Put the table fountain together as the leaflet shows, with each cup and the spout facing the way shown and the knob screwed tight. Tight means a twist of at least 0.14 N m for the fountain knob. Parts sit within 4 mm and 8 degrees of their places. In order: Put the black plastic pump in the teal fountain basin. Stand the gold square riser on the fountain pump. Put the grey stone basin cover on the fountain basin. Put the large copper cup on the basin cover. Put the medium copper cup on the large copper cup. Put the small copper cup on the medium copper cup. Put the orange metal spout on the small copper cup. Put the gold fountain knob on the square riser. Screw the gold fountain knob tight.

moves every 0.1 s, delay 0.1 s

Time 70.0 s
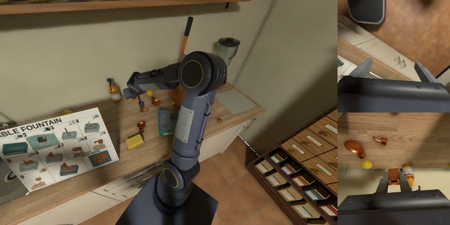C548 R446614391468578554414500449025e521536316 L356608213500600500441500419110e427536184 E446548

R524481498501515500500
R524486497500516500500
R523491497500517500500
R522493497501517500500
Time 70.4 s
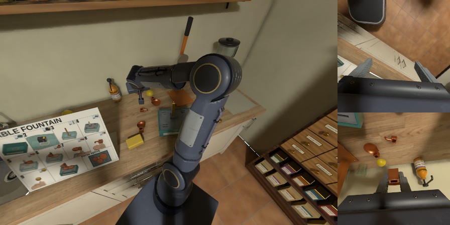C548 R456606390480577560405500469025e527535310 L356608213500600500441500419110e427536184 E446548

R522494497500517500500
R523494496500517500500
R523494496500517500500
R523495496500517500500
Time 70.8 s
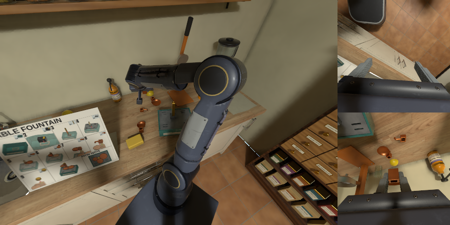C548 R465604389496577563400500494025e529535308 L355608213500600500441500419110e427536184 E446548

R522495496500517499500
R522494496500517499500
R522494496500517500500
R522494495501517500500
